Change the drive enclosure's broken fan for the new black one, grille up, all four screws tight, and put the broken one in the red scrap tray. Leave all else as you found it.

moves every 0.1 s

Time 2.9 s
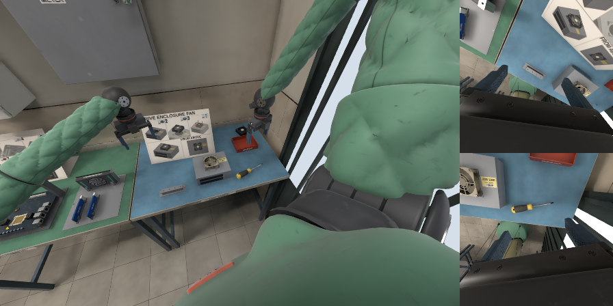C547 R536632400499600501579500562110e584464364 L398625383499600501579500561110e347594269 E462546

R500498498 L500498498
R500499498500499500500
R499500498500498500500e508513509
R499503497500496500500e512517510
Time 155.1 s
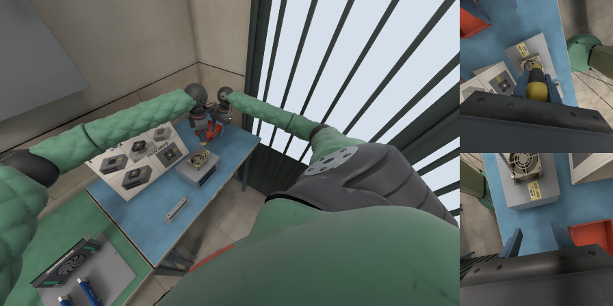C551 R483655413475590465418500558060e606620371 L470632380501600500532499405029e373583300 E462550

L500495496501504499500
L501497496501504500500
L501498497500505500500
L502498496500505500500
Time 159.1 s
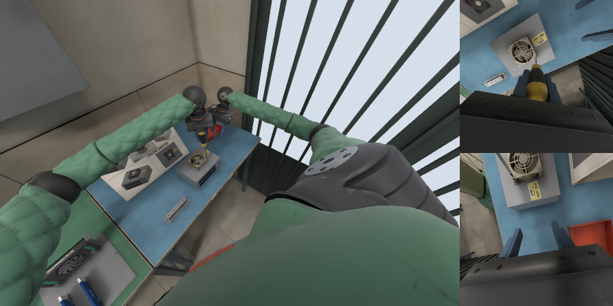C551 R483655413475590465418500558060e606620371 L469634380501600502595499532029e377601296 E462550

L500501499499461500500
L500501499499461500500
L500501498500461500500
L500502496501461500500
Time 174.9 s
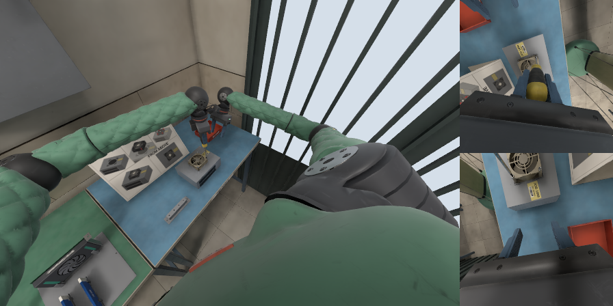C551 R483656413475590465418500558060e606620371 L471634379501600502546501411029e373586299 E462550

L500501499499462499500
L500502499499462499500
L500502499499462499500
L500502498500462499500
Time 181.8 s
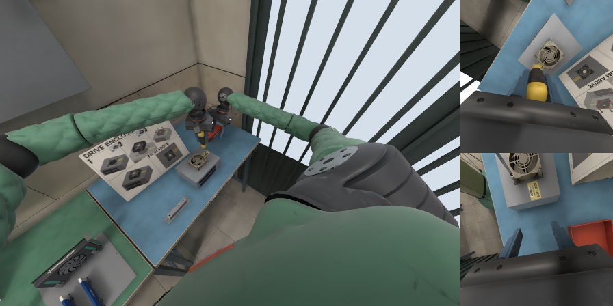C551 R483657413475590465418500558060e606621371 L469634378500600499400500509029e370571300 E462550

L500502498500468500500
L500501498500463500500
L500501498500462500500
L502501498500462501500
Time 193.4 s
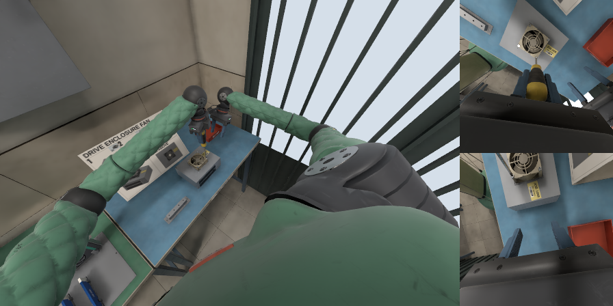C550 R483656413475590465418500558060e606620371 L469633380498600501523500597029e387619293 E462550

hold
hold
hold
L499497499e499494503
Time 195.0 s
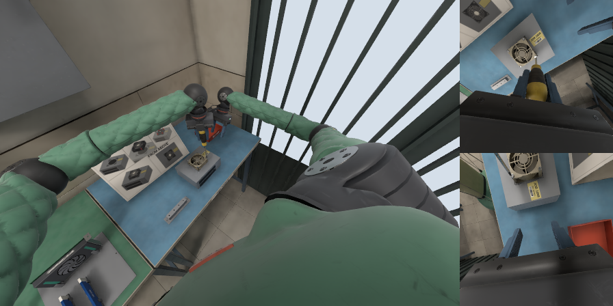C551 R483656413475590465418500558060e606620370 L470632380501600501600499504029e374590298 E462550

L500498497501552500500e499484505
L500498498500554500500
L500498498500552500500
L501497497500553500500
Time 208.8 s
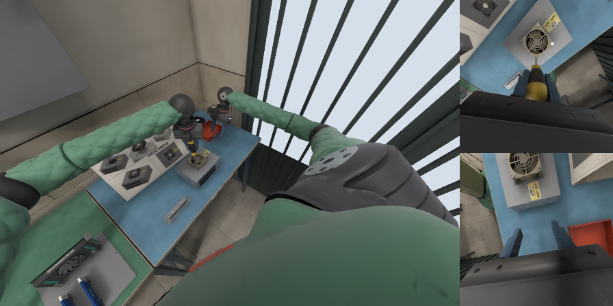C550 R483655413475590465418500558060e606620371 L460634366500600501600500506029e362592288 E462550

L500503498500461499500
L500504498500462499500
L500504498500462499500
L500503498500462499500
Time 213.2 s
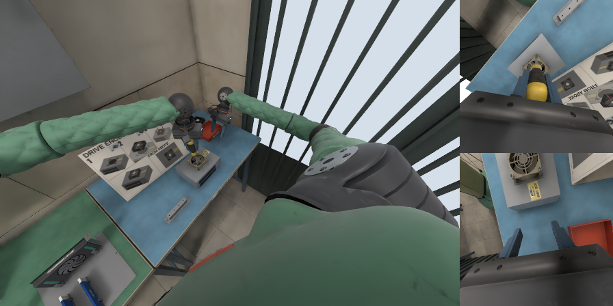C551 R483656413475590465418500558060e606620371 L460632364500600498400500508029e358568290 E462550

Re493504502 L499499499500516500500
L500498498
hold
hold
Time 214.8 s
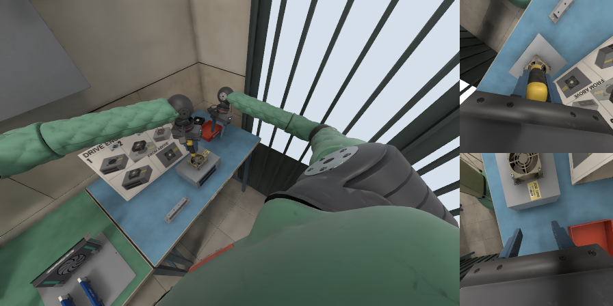C550 R483656413475590465418500558060e606620371 L459634364500600498400500508029e357569290 E462550

L501502497501465500500
L501501498501462500500
L501501499500462500500
L501501499500461500500
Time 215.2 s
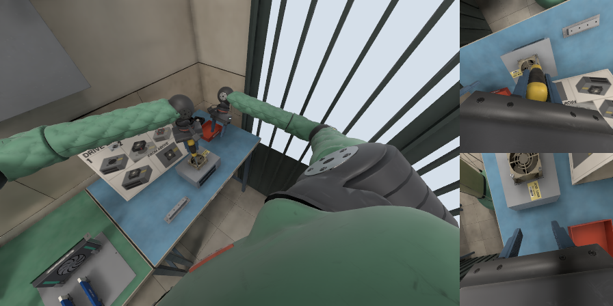C550 R483656413475590465418500558060e606620371 L460634364500600498410499456029e358573290 E462550

L501502499500462500500
L501502498501462500500
L501502498501463500500
L501501499500462500500
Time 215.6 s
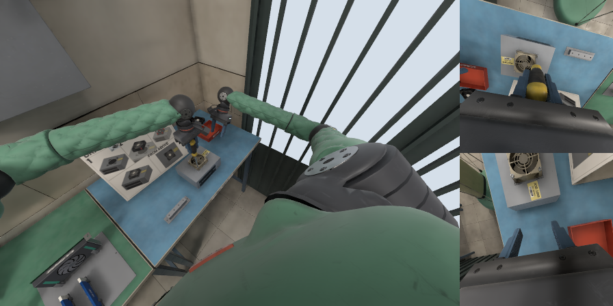C550 R483656413475590465418500558060e606620371 L460634364501600499446500416029e358577290 E462550

L499501499500462499500
L499502499500462499500
L501502499500462500500
L500502498500462500500
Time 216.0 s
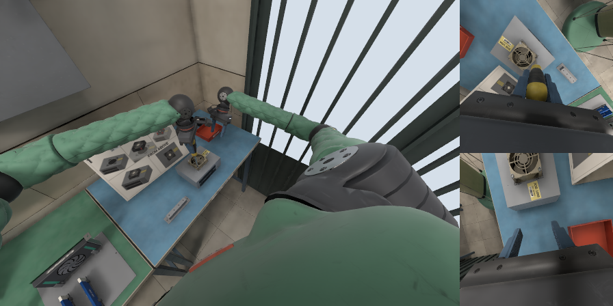C550 R483656413475590465418500558060e606620371 L461634365502600500499500400029e359582289 E462550

L501501499500461500500
L499502500499462499500
L500502500499463500500
L500502498500462500500
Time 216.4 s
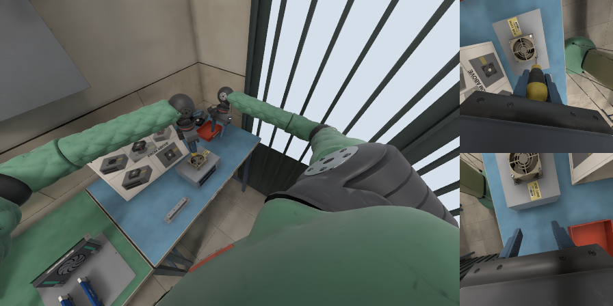C551 R483656413475590465418500558060e606620371 L461634366502600500552499415029e361587288 E462550

L500501498500461500500
L499501498500462499500
L499502498500463499500
L501502498500462500500
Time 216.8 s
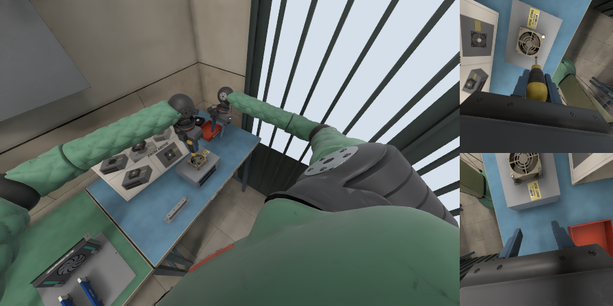C551 R483656413475590465418500558060e606620371 L460634366501600501590499456029e362592287 E462550

L501501498500462500500
L499501499499462499500
L500502498500462499500
L499502498500462499500
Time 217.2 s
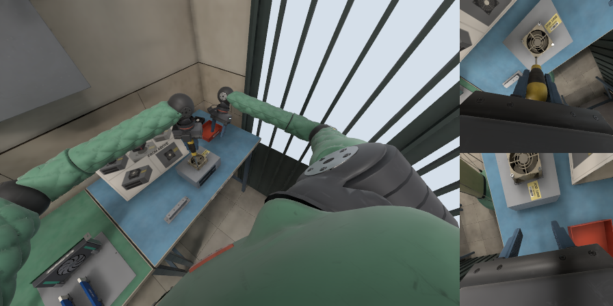C551 R483656413475590465418500558060e606620371 L460634366500600501599500510029e364599286 E462550

L499501498500462499500
L500501498500461499500
L501501498500462500500
L500502498500463499500
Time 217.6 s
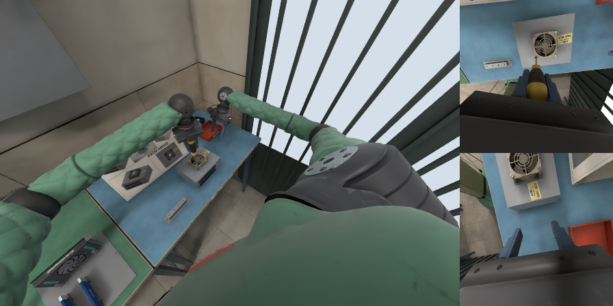C550 R483656413475590465418500558060e606620371 L459634366499600501579501561029e367605285 E462550

L500501497501462499500
L500501497501462499500
L500501498500466499500
L500502498500472499500
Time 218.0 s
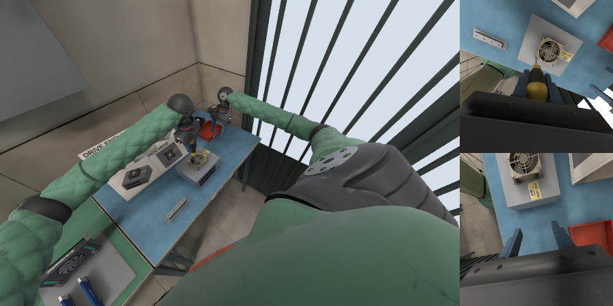C550 R483656413475590465418500558060e606620371 L459634366498600500537500593029e370613284 E462550

L500502497501482499500
hold
hold
hold
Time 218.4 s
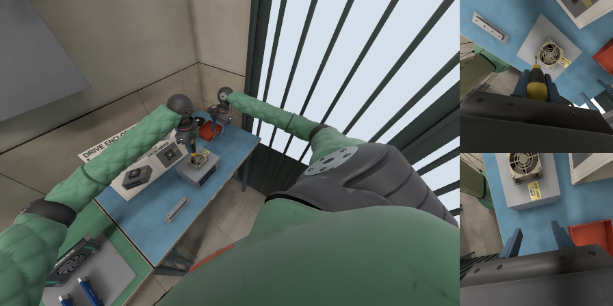C550 R483656413475590465418500558060e606620371 L458634366499600501522500597029e371616283 E462550

L500497499e499494504
L501495499e497488505
L501494498e496485505
L502494497501502500500e494482506
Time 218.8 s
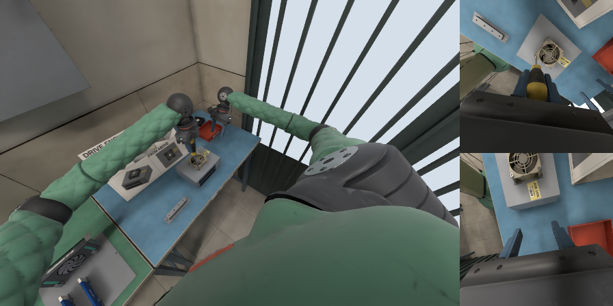C551 R483656413475590465419500558060e606620371 L459633366499600501522500597029e369612283 E462550

L501495498500511500500e488470508
L499497499500522499500e483455510
L499497500500532499500e484452510
L499498499500538499500
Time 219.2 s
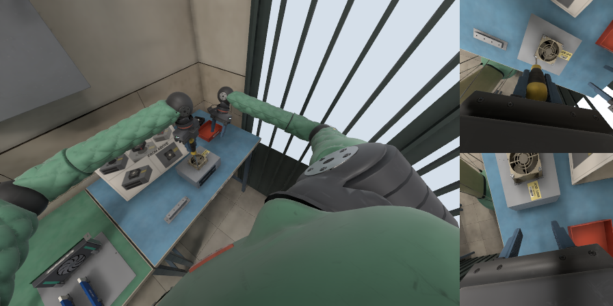C551 R483655413475590465418500558060e606620371 L459632366499600501549499587029e362595286 E462550

L501497499500544500500
L502498499500549500500e500484506
L502498499500552500500
L501498498501553500500
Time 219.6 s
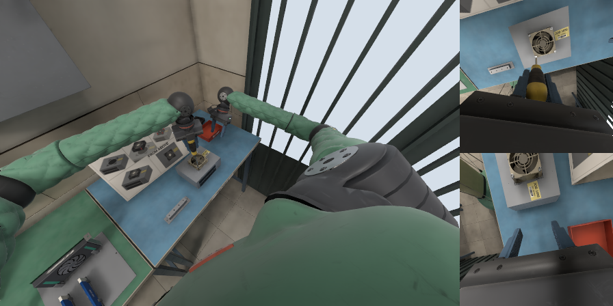C551 R483656413475590465418500558060e606620371 L460632366500600501594499534029e361588288 E462550

L502499498500553500500
L501498498500552500500e500485506
L501498498500552500500
L500498497500552500500
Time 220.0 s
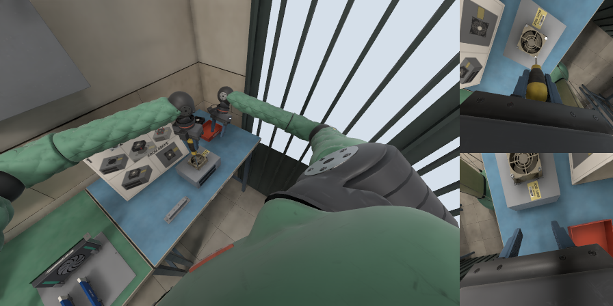C551 R483655413475590465418500558060e606620371 L461632366501600501590499457029e360581289 E462550

L501497498500552500500
L500498496501553500500e501489503
L500499496501552500500
L500498497500552500500
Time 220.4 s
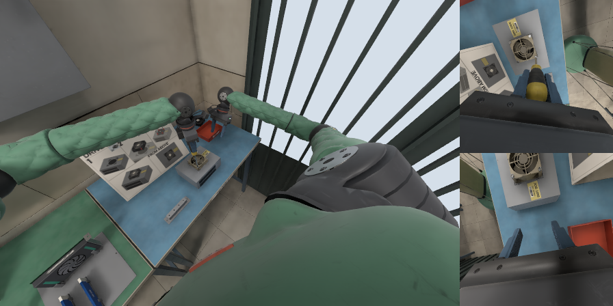C551 R483656413475590465419500558060e606620371 L461632365502600500534500406029e359576290 E462550

L499499497500553500500
L499498498500553500500e501490503
L500498498500552500500
L500498498500553500500e502501502
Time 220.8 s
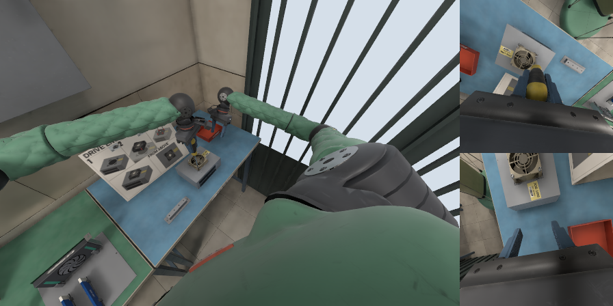C551 R483656413475590465419500558060e606620370 L461633364501600499457499410029e358572290 E462550

L499499497500552500500
L498498498500552500500
L497497497501553499500
L497498497501553499500
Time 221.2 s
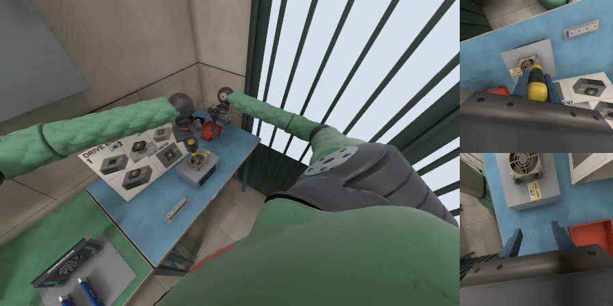C551 R483656413475590465418500558060e606620370 L460632364500600498406500466029e357570290 E462550

L499498499500547500500
L500498499500536500500
L500499499500523500500
L499499499500510500500
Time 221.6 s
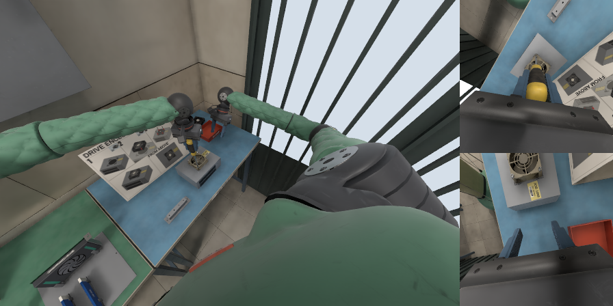C551 R483656413475590465418500558060e606620371 L459632364500600498402500520029e357568290 E462550

hold
L500498498
hold
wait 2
L500500499
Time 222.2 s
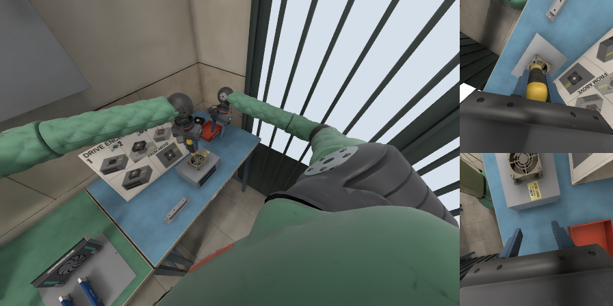C551 R483656413475590465418500558060e606620371 L459632364500600498402500522029e357568290 E462550

L500502499
L500504498
L500505498
L500504499
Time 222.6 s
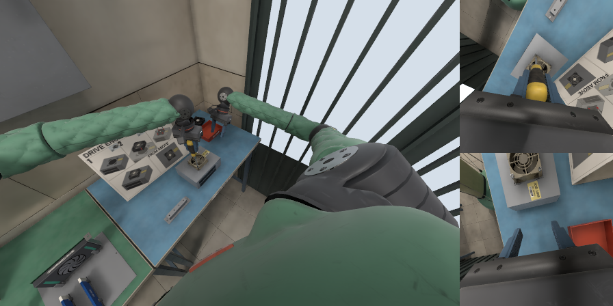C551 R483656413475590465418500558060e606620371 L459634364499600498402500522029e358569290 E462550

hold
hold
L500502498501499500500
L501502498501490500500
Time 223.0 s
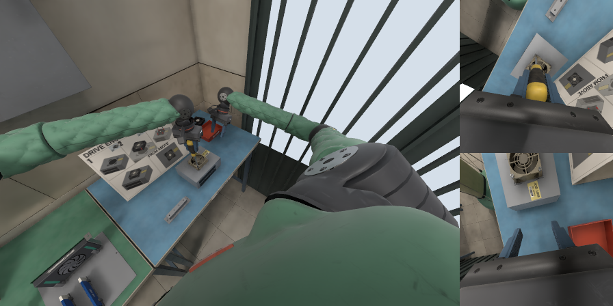C550 R483656413475590465419500558060e606620371 L459634364499600498402500520029e358569291 E462550

L501502498501480500500
L500502498501471499500
L500501498501465499500
L501501498501463500500
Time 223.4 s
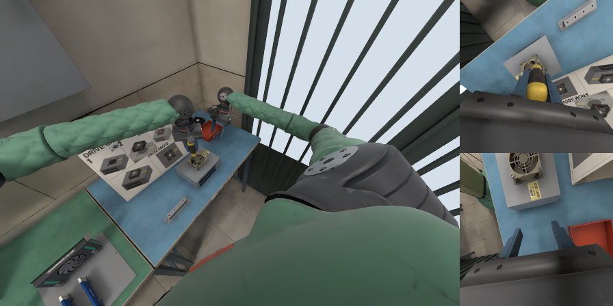C550 R483656413475590465418500558060e606620371 L459634364500600498403500476029e358572290 E462550

L501501499500462500500
L501501499500462500500
L501501499500462500500
L501502499500461500500
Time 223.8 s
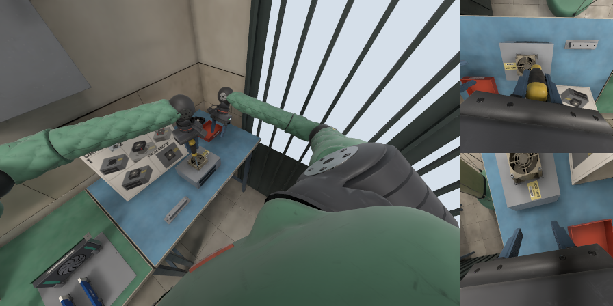C551 R483656413475590465418500558060e606620371 L460634364501600498430499428029e358576290 E462550

L501501499500462500500
L501501498501462500500
L501501498501463500500
L499501499500462499500
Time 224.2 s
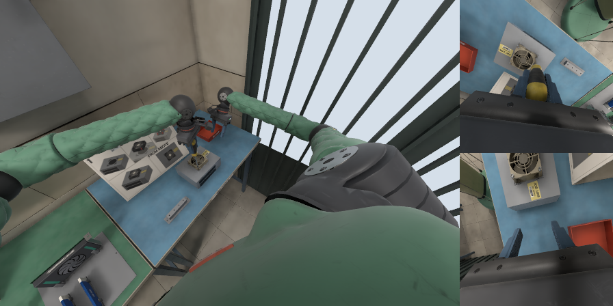C550 R483656413475590465418500558060e606620371 L461634364501600500478500402029e359580289 E462550

L499501499500461499500
L499502499500461499500
L500502499500462500500
L500501500499462500500
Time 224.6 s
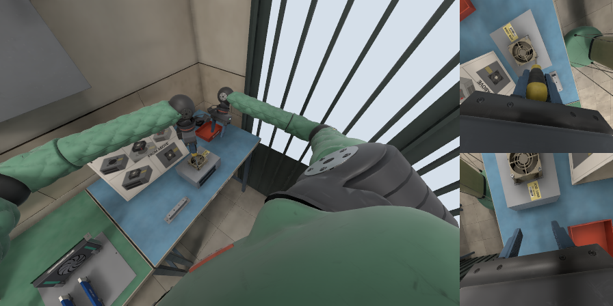C550 R483656413475590465418500558060e606620371 L461634365501600500534500406029e360586288 E462550

L500501500499462500500
L501501499500463500500
L500502499500462500500
L499501498500462499500
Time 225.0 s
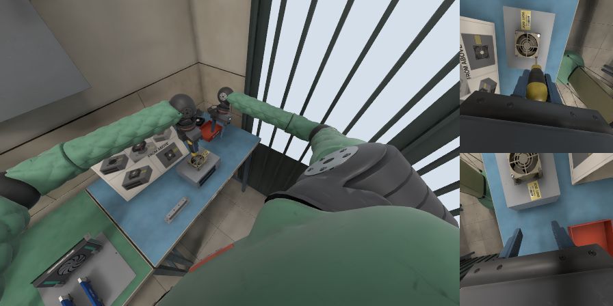C551 R483656413475590465418500558060e606620371 L461634366501600500579500438029e362591288 E462550

L499501498500462499500
L500501498500462500500
L501501498500463500500
L499501498500462499500
